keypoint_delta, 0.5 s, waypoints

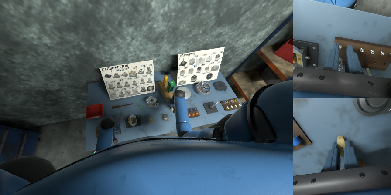R 224 908 373, 0 100 0, -100 0 3, 15. L -224 865 160, -1 100 0, -98 0 -21, 19. Base. Camera 931, 0 89 46, 100 0 0

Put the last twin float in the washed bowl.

R498482501495500499506500499 L500500500 B500500500
